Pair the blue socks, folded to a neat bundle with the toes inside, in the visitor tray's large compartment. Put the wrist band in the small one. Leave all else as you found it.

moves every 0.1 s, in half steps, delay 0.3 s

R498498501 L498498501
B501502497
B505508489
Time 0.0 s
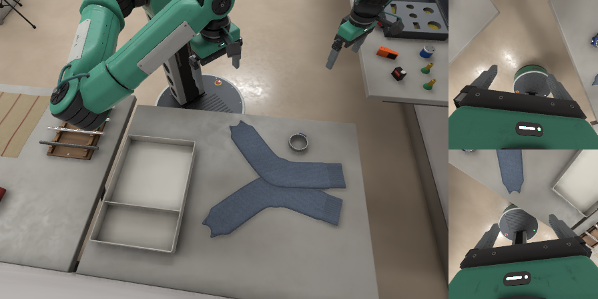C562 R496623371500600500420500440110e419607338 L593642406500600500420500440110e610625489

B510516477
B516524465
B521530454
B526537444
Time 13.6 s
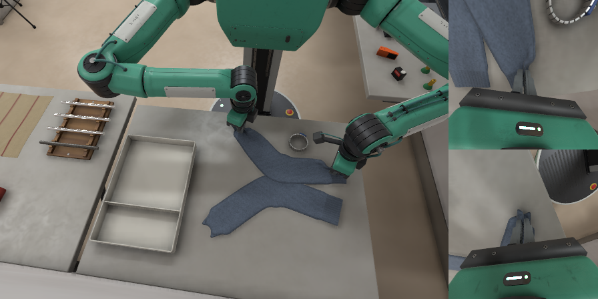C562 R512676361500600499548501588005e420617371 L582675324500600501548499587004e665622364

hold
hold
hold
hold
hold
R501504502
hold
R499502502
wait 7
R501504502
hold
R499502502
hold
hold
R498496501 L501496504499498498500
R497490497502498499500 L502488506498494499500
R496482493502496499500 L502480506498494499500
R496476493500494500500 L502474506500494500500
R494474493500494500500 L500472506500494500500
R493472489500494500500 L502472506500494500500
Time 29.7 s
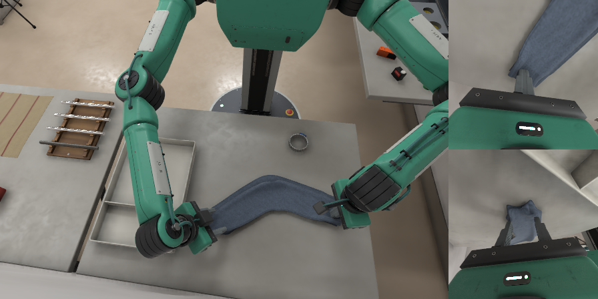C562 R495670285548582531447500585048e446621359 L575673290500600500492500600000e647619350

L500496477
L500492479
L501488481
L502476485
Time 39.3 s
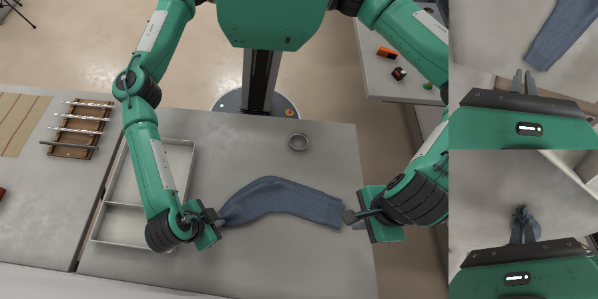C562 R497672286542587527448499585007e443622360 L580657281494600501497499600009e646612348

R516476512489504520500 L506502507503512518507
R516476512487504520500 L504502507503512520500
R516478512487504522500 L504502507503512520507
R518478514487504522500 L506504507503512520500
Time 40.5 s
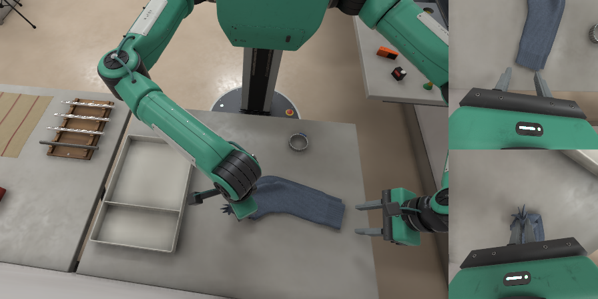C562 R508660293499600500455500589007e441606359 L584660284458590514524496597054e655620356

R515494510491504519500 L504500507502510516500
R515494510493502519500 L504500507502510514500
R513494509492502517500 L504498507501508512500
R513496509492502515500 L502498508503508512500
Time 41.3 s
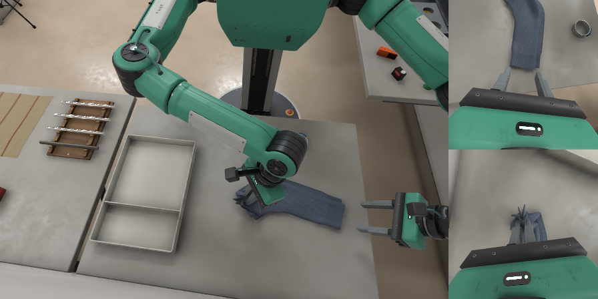C562 R515658296471595487459500591007e453599356 L587661286442577526539499592054e656626358

hold
hold
hold
hold
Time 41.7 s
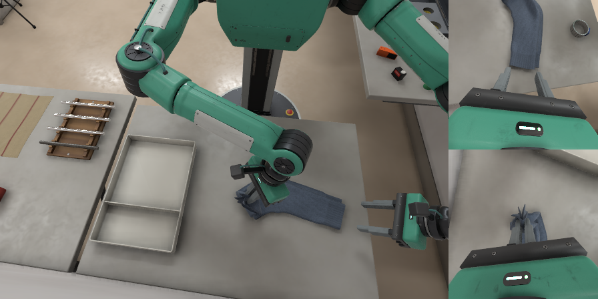C562 R515657297468594487460499592007e455598356 L587661286441577526540499592054e656626358

R505500503499500502500
R512500505497502505500
R517500508496502507500
R517500508494502510500
R517502508493502512500
R519504507493502512500
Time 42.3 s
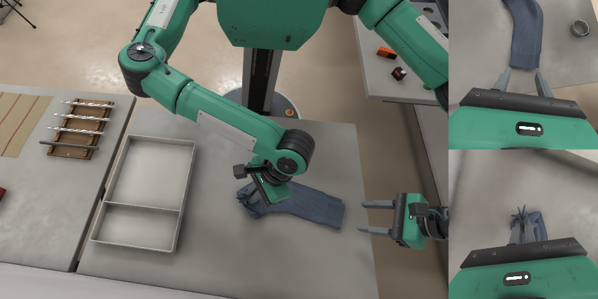C562 R517658297467593486460500592007e457598355 L587661286441577526540499592054e656626358

R519508507495502512500
R519510509495502514500
R517510510494502514500
R517512508494502514500
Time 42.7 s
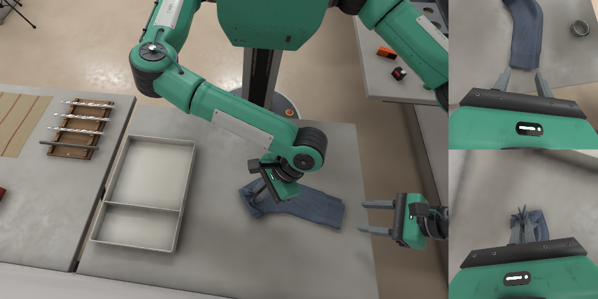C562 R521659298459590483462500592007e463598354 L587661286441577526540499592054e656626358

R514512506494504514500
R514514506494502514500e548502499
R514514506494502514500e546494502 Le496496495
R512514507495502512500e546496502
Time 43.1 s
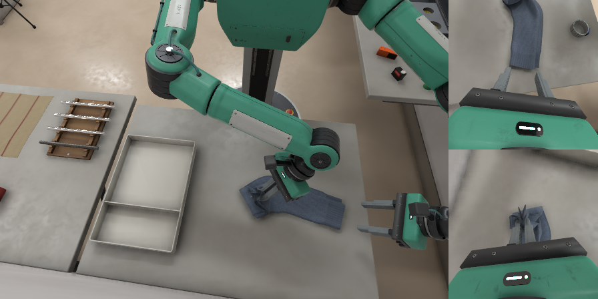C562 R525661299450584480463500593007e471599354 L587661286441577526540499592054e656626358

R508514506495502512500
R505514505494502510500
R505512505496502509500
R504510505498502507500
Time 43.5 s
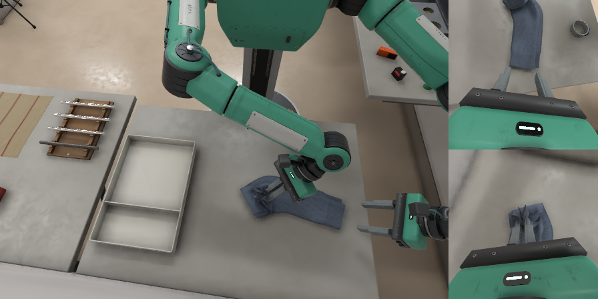C562 R528665300441578478465500594007e480598354 L587660286441577526540499592054e656626358

R501506504499500504500
hold
hold
hold
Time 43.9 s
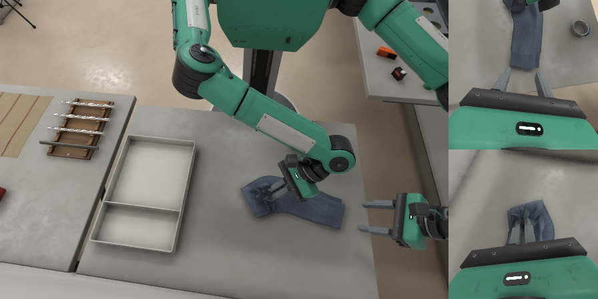C562 R529667301436573477466500594007e486600354 L587661286441577526540499592054e656626358

R502496506
R507496509498502501509
R511496509
R513496509500500500519
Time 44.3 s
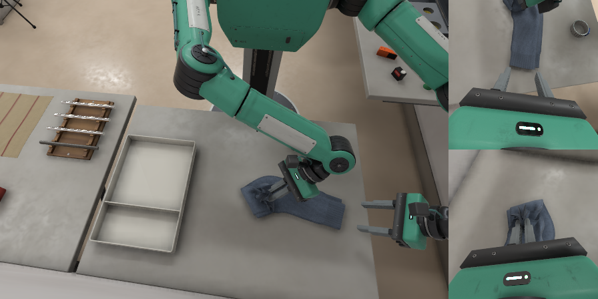C562 R530668301435572477466500594007e486600354 L587661286441577526540499592054e656626358

R513494509
R510492508500500500520
R505490505
R503486503500500500511
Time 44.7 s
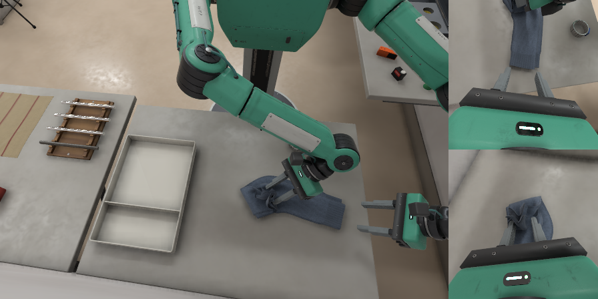C562 R532667302435572477466500594035e488600355 L587661286441577526540499592054e656626358

R501480504
R499476504
hold
hold
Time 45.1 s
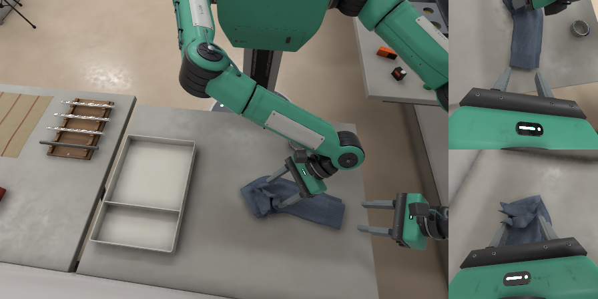C562 R534665303435572477466500594066e489599355 L587661286441577526540499592054e656626358

hold
hold
R499496502
hold
R498494501
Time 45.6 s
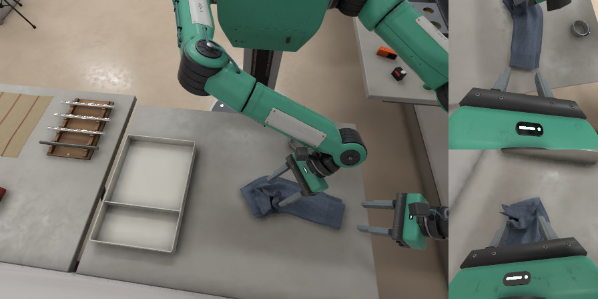C562 R534663303435572477466500594066e489597355 L587661286441577526540499592054e656626358

hold
hold
hold
hold
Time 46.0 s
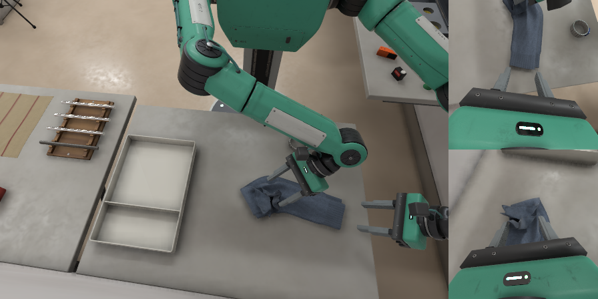C562 R534662303435572477466500594066e489597355 L587661286441577526540499592054e656626358

hold
R497490503502500493500
R496480501505498488500
R492472500506498484500
R492472500505498482500
R487470497507496479500
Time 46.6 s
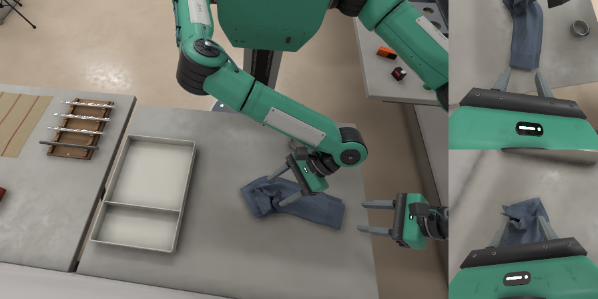C562 R534661303437574477466500594066e488597355 L587661286441577526540499592054e656626358

R482470497508496477500
R476472496510498476500
R473476493510498475500
R469480492512496474500
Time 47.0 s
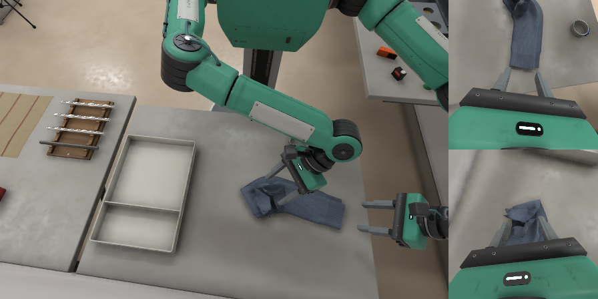C562 R532656302448583480464500593066e480593354 L587661286441577526540499592054e656626358

R466484491511496472492
R462488490511496472500
R460492490512496474493
R462496490512496474500
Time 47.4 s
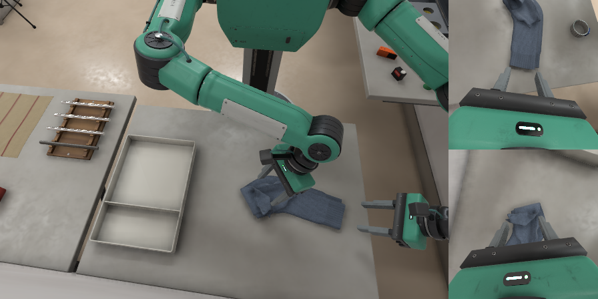C562 R526651300465592485461500592063e467592355 L587661286441577526540499592054e656626358

R464498491512498474494
R466502491510498476500
R469504492511496478495
R473506493511496478500
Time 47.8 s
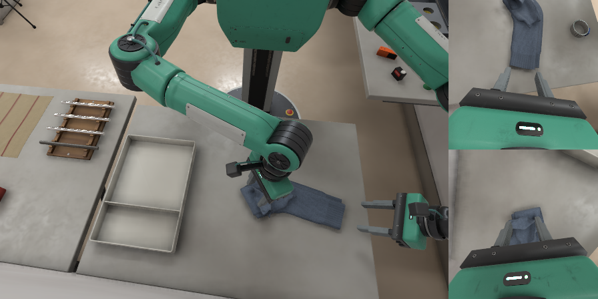C562 R519650297484598492459500591044e453594356 L587661286441577526540499592054e656626358

R475508492509498481496
R479506493506498484500
R485506498505498486500
R490504501504500493500
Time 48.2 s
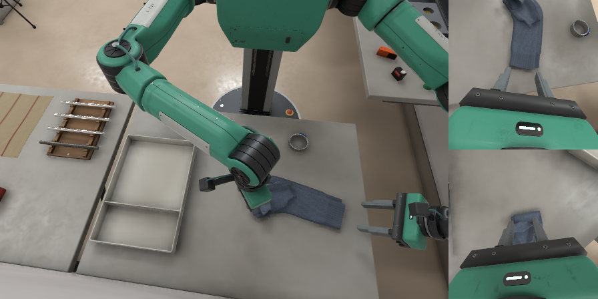C562 R513652295500600500457500590035e444599358 L587661286441577526540499592054e656626358

R496500501
hold
hold
hold
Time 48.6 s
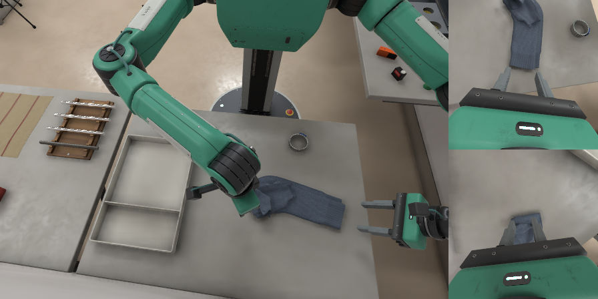C562 R510653294508600504457500590035e441602360 L587661286441577526540499592054e656626358

hold
hold
R497500503
hold
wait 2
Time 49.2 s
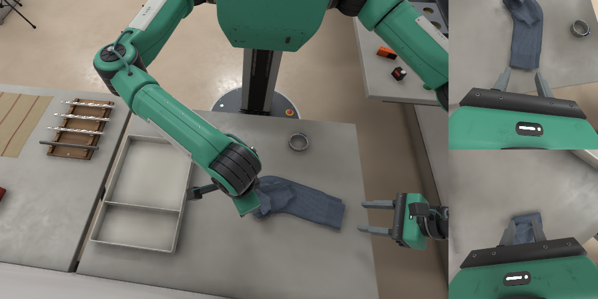C562 R510653294508600504457500590035e441602359 L587661286441577526540499592054e656626358

R504502491499496498503
R511508478499490498495
R515514471499488498500
R516518469500486500497
R514522469500484500500
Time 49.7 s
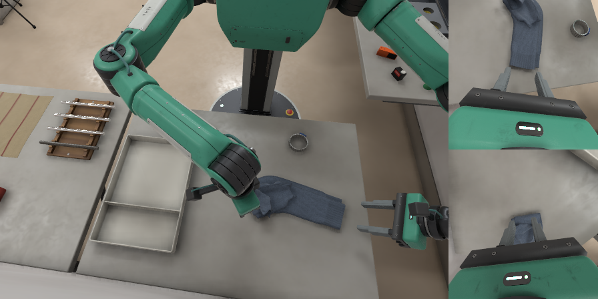C562 R510653293508600504456500590035e441603359 L587661286441577526540499592054e656626358

R517524472498484501496
R517526479498484501500
R516528483498482501497
R515530488499482498500
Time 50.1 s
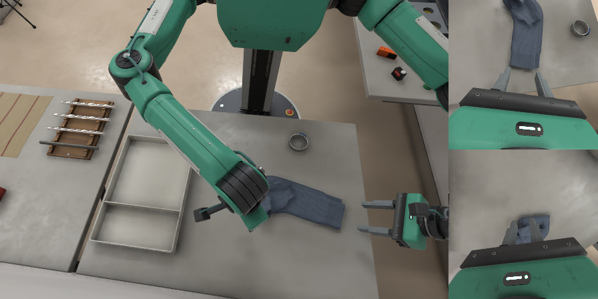C562 R514657286508600505447500585027e450604357 L587661286441577526540499592054e656626358

R513528494499484498497
R510524499498486501500
R509518504498486501500
R508514506500488500500
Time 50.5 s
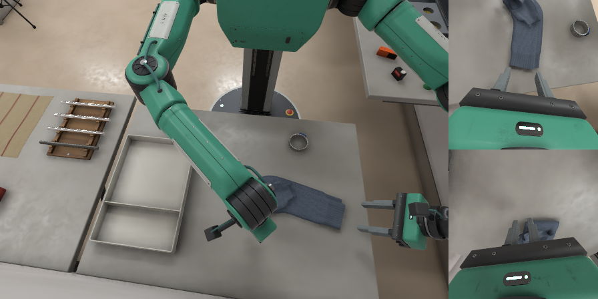C562 R518664282508600506436500577020e458608355 L587661286441577526540499592054e656626358

R507510509500490500500
R509506516500496500500
R511502526500502500503
R512500530500506500500
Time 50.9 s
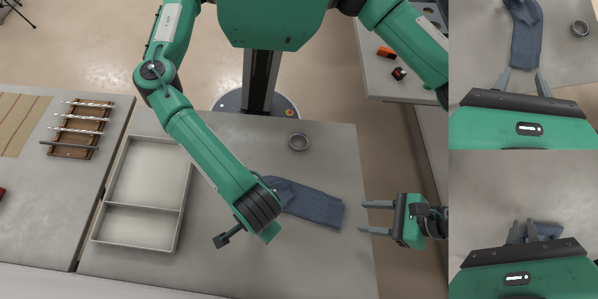C562 R520668282507600506429500570017e461610355 L587661286441577526540499592054e656626358

R512498530500506500497
R514498529500506500500
R514498529500506500500
R514498527499506498500
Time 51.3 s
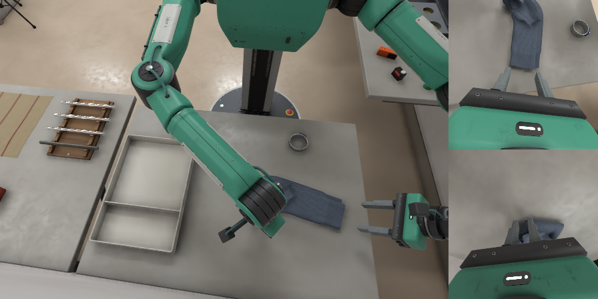C562 R522670286507600506429500570020e459611355 L587661286441577526540499592054e656626358

R513498525499506498500
R513498523500506500500
R513498525500506500500
R515498525500506500500
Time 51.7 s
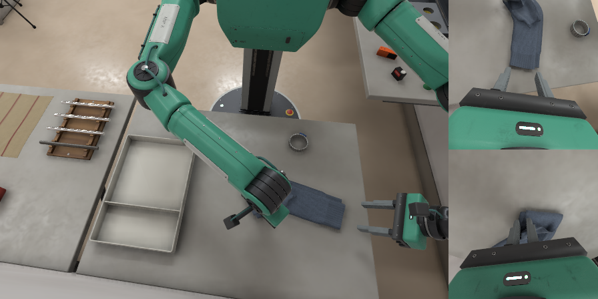C562 R526670291507600506432501573015e456611356 L587661286441577526540499592054e656626358

R515498523500506500500
R517498522500506500500
R517500522500506500500
R516500520500506500500
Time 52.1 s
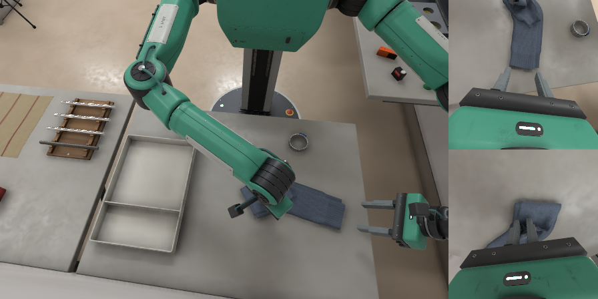C562 R529670296507600505435501576015e455611356 L587661286441577526540499592054e656626358

R516498520500506500500
R518498522499506498500
R520498519499506498500
R520500519502506499500
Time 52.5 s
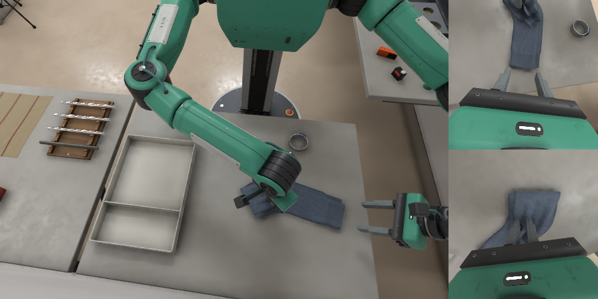C562 R533670300507600505439500579015e455611356 L587661286441577526540499592054e656626358

R522500519502506499500
R524500518500506500500
R523500516
R525500516500504500500
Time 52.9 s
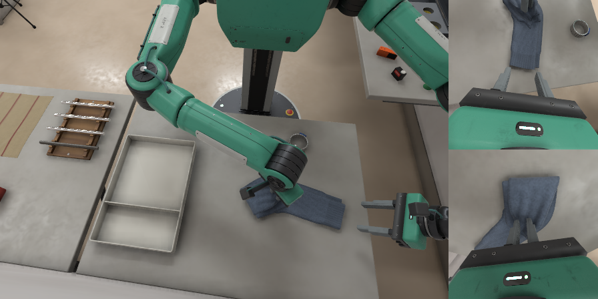C562 R536670303508600505442501581015e456612356 L587661286441577526540499592054e656626358

R527500515500506500500
R525490514500508500500
R515478510500508500500
R501460504500506500500
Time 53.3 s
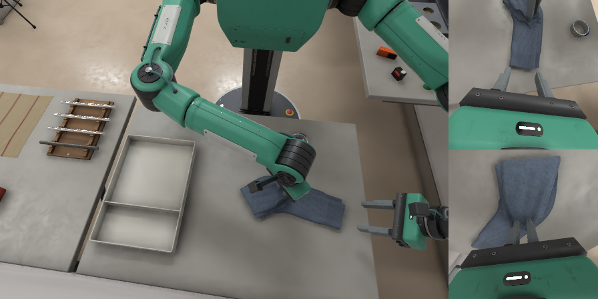C562 R541671307508600505445500583015e459612355 L587661286441577526540499592054e656626358

R486446495
R465436487
R449434481
R436442478
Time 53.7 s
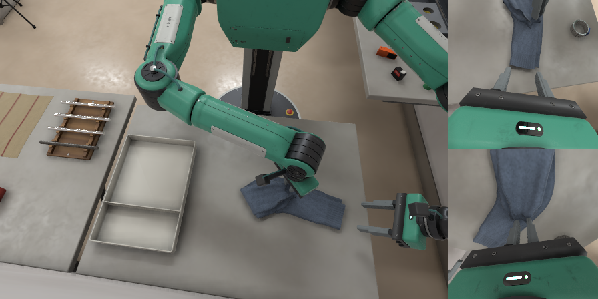C562 R546667309508600505450500587015e461610355 L587661286441577526540499592054e656626358

R432454477
R434470479
R446484484
R469492492
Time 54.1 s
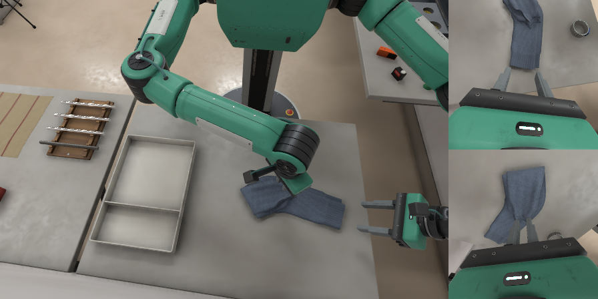C562 R537654305508600504450500587015e455603356 L587661286441577526540499592054e656626358

R489496499
hold
hold
R489494507500502500507 L493500504501502502500
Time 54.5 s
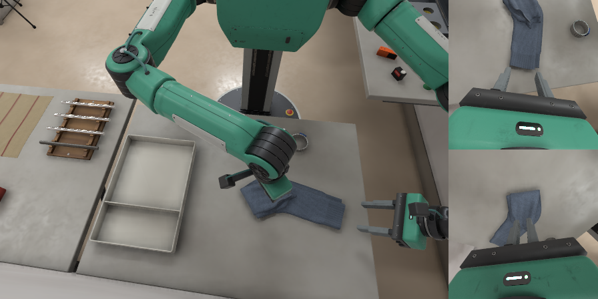C562 R526650301508600505450500587015e449601357 L587661286441577526540499592054e656626358

R479492514498504501515 L488500508501502504503
R472488520498506501500 L486502508502500506500
R471488524500508500510 L486502510502500506496
R468486527501508502500 L484504511502500506500
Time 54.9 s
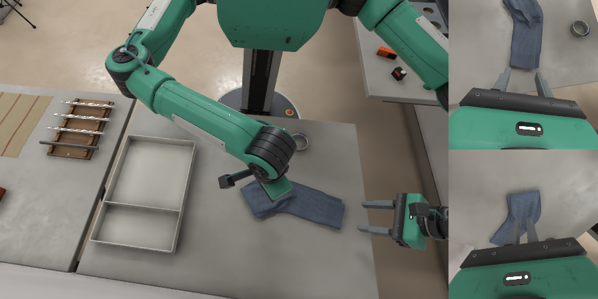C562 R525650301508600505450500587020e448601357 L587661286441576526540499592054e656626358

R464488529499508502512 L484504509502500506495
R459488532499510502500 L484504509504500507500
R454488537501510502512 L484504511504500507500
R452488542501510502500 L482504511502500508500
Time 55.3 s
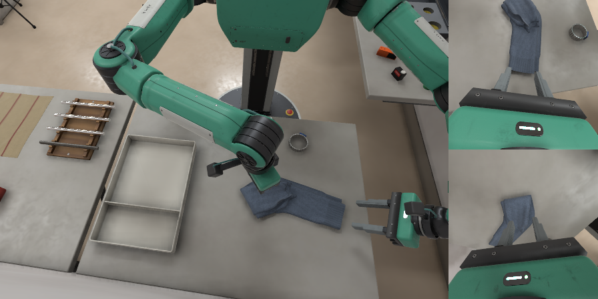C562 R519647306507600503455500589040e441600360 L584662288438573528540500591052e656628358

R450488545501510502513 L484504511502500508500
R447490550501510502500 L486504510504500507503
R446490552499510502513 L486504508504500507497e493506498
R443492555499512502500 L488504508503500510500e493506498
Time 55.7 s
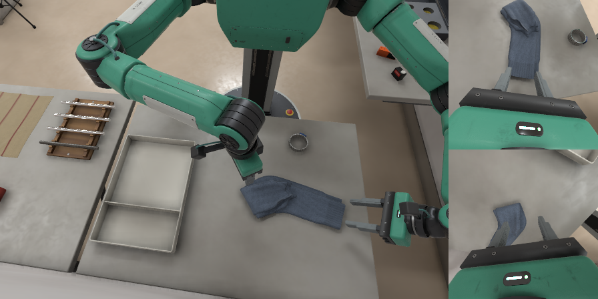C562 R510645313506600502461500592064e430599364 L581663290434569529540500591051e656631358

R439492558501512502512 L489504507503500510495
R440494560501510502500 L489504507504500507500
R440496562501510504508 L489506507504500507500
R440496562501510504500 L491504507502500508500
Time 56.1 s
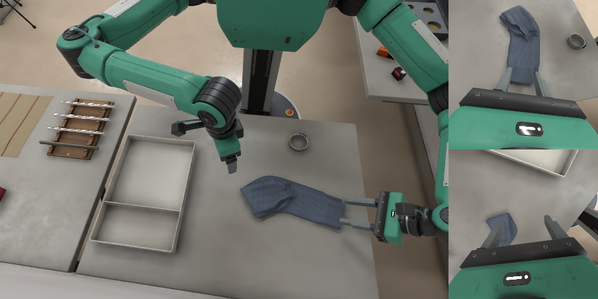C562 R499644323504600501469501595090e418598371 L578665291430564531541500591048e655632359

R440496560501510502500 L493504504502500508500
R442498560501510502500 L495502504502500508500
R442502560501508502500 L495502504504500507500
R446502554501508502500 L497502503504500505500
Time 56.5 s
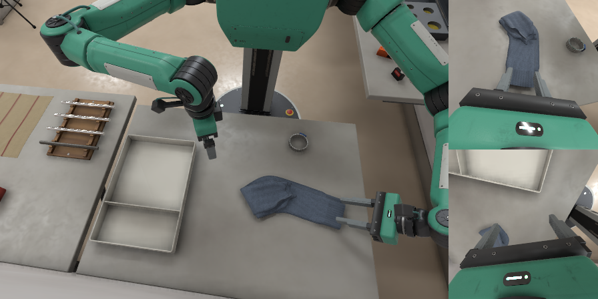C562 R487643336503600500476500597110e405598382 L577666292427560533541500591046e655635359

R452502551501508502500 L497502503502500506500
R459502547501506502500 L499500504502500506500
R464500541501504502500 L499502504
R478500525 L499500502501500502500
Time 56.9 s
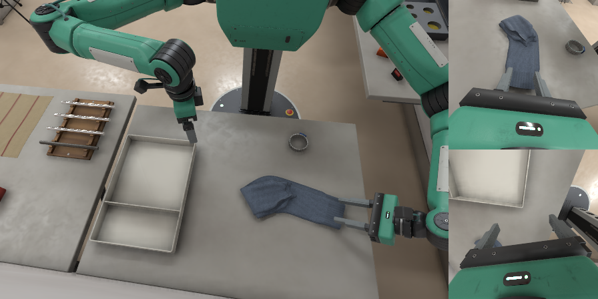C562 R475643348501600500483500598110e394599394 L576667292424555534541499591046e654636359

R492500508500502500500
hold
R501498502
L501500502
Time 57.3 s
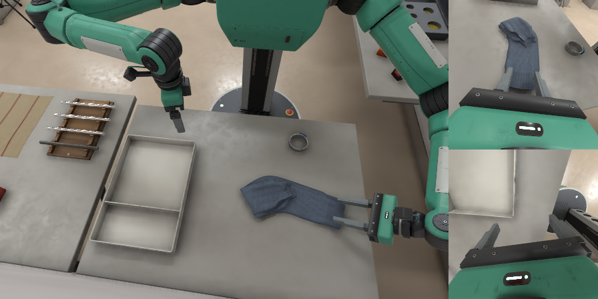C562 R467643356501600500486500599110e388600403 L575668293422553535541500591046e653638360

L502508501
L502518501499498498500
L503522503
L503520503
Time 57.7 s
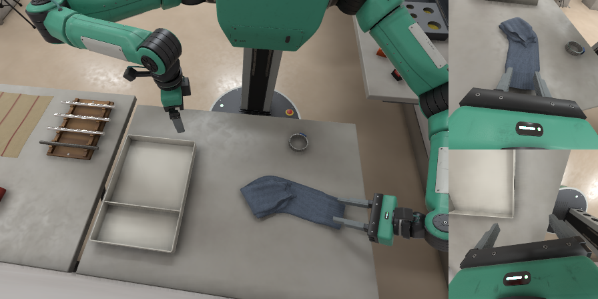C562 R467644356501600500487500599110e388600403 L575668292422552535541500591046e653638360

L502514501
L501506502
L501504502
hold
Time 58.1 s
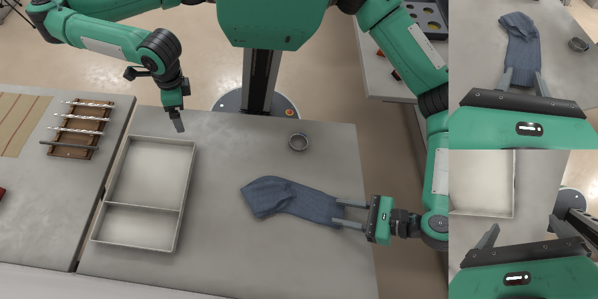C562 R467644356501600500487500599110e388600403 L576672292422553534540500592046e653639360

L501502502
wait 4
L501502502501500498490
L501502502501500498490
L501502502500500500490
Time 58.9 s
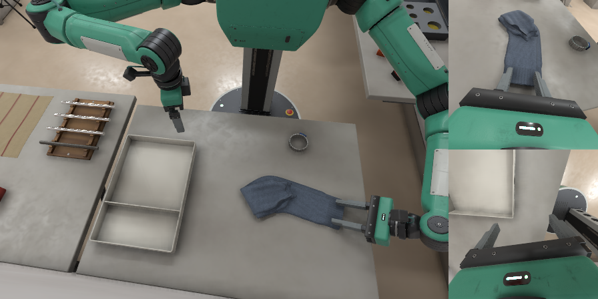C562 R467644356501600500487500599110e388600403 L576673292422553534540500592046e653640360

L501502502500500500490
L501502504499500498490
L501502504499500498500
hold
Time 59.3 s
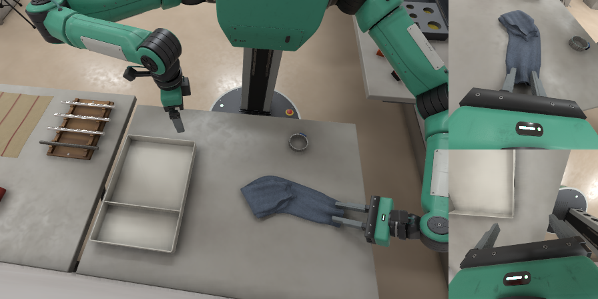C562 R467644356501600500486500599110e388600403 L576673292422553534540500592032e653640360

L501502502
L501502502500500500490
L501502502500500500490
L501502504499500498494
L501502504499500498494
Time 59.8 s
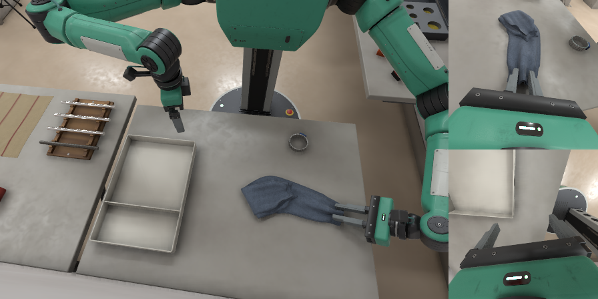C562 R467644356501600500486500599110e388600403 L576673292422553534540500592022e653640360

hold
hold
hold
hold
